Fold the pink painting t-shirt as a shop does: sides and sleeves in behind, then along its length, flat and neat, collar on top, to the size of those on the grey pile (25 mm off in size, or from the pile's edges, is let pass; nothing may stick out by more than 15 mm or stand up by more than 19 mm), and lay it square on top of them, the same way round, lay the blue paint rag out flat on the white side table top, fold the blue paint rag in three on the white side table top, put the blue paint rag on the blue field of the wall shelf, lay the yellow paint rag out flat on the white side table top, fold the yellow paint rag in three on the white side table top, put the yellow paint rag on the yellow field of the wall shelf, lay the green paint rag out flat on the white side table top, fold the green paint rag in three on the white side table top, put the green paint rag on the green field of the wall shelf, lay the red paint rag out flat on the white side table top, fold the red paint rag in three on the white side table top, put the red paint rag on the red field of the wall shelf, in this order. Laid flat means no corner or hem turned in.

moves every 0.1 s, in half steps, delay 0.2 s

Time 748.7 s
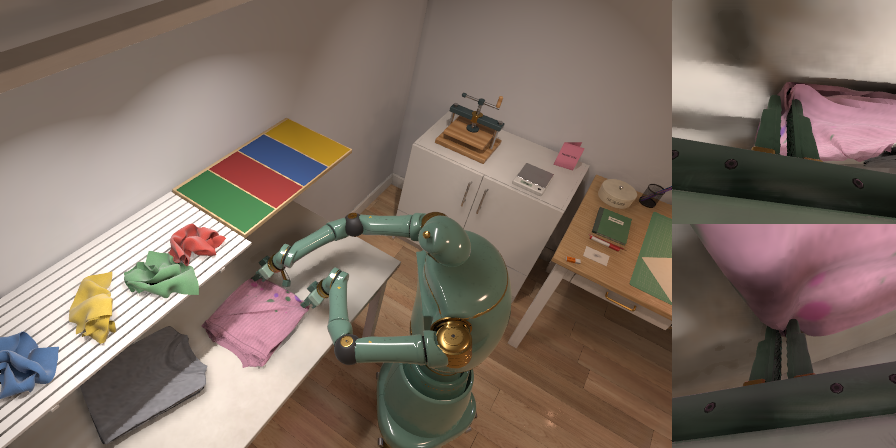C544 R452875549441580512455480413007e547822580 L502874521447585510453481414007e539822444

L499500498
R500494500 L500496500
R500488500 L502490499
R501480502 L502482499
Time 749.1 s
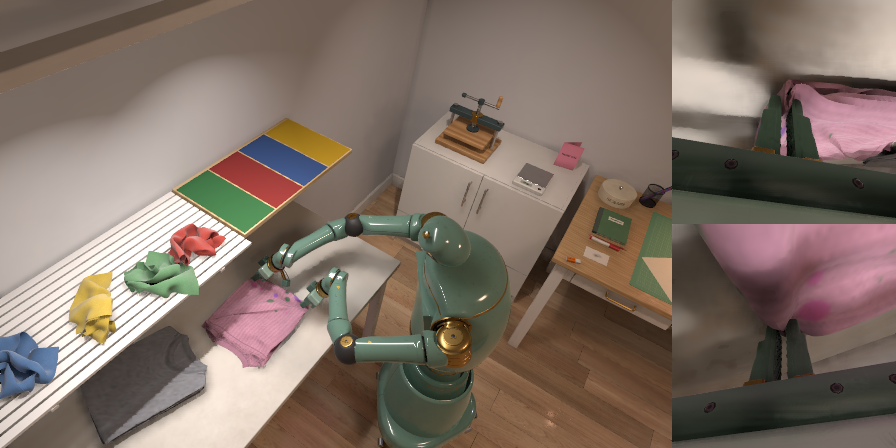C544 R452874549441580512455480413007e546822579 L502874520448585509453481414007e539822443

R499474503 L499474498
R501472502 L500470500
R502472499 L503472501
R502480499 L503482501
